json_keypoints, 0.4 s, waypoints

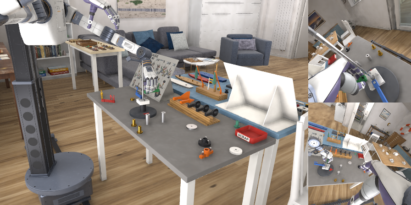R 420 -402 515, 0 14 -99, 100 0 1, 96, tips 15 -12 123, 21 106 124, 4 106 125, -13 107 122, -28 104 102. L 608 -137 139, -4 -4 -100, -35 94 -2, 11, tips 15 -31 124, 21 -57 126, 4 -57 125, -13 -54 122, -28 -53 110. Base. Camera 584 -1531 598, 4 93 -36, 100 -4 0
{"right": {"points": [419.3, -418.4, 634.0, 361.9, -401.8, 514.9, 477.9, -401.6, 515.5], "thumb": [15.0, -12.0, 123.1], "index": [21.1, 105.7, 124.2], "middle": [4.0, 106.2, 125.3], "ring": [-12.5, 106.7, 121.6], "little": [-28.1, 104.4, 102.2]}, "left": {"points": [613.5, -132.4, 258.7, 603.0, -122.8, 138.5, 613.9, -152.1, 139.3], "thumb": [14.7, -30.8, 124.2], "index": [21.3, -57.1, 126.0], "middle": [4.4, -56.8, 125.4], "ring": [-12.6, -54.1, 122.0], "little": [-27.8, -52.9, 109.6]}, "base": [0.0, 0.0, 0.000]}

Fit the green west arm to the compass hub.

{"right": {"points": [419.2, -417.7, 633.8, 361.8, -401.0, 514.6, 477.8, -400.8, 515.2]}, "left": {"points": [614.0, -137.0, 244.3, 605.9, -133.0, 124.2, 612.9, -151.8, 124.8], "thumb": [13.7, -40.9, 121.3], "index": [20.6, -49.9, 123.8], "middle": [4.4, -55.6, 125.1], "ring": [-12.4, -50.4, 120.3], "little": [-27.7, -52.9, 109.7]}, "base": [0.1, -0.2, 0.000]}
